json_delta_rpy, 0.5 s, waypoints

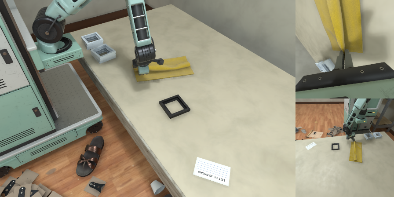R 556 -304 62, 20 54 -82, -28 -77 -58, 4. Camera 101 -1101 781, 37 59 -72, 85 -53 0

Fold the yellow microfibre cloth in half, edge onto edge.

{"arm": {"position": {"x": -5.0, "y": -14.6, "z": -25.8}, "rotation": {"roll": 0.0, "pitch": -0.1, "yaw": 0.1}, "grip": 0.00}}
